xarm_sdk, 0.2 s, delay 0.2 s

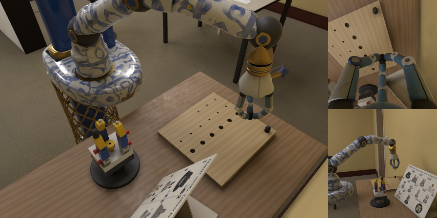R 656 197 173, 11 1 -99, 66 -75 6, 12, tips 0 -14 145, 12 6 144, -12 7 145. Base. Camera 873 -321 704, -54 45 -71, 66 75 -2
arm.set_servo_cartesian([656.1, 197.4, 172.7, 176.3, -5.2, 41.9])
arm.set_gripper_position(70)
arm.move_thumb(0.0, -13.9, 144.8)
arm.move_index(12.1, 6.2, 144.5)
arm.move_middle(-12.2, 7.0, 144.9)
base.move(0.0, 0.0, 0.0)

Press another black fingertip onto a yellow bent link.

arm.set_servo_cartesian([600.0, 108.7, 228.3, 176.6, -4.3, 41.8])
arm.set_gripper_position(0)
arm.move_thumb(0.0, 2.0, 135.8)
arm.move_index(-9.9, -3.7, 129.5)
arm.move_middle(9.8, -6.0, 128.9)
base.move(0.0, -0.1, 0.0)
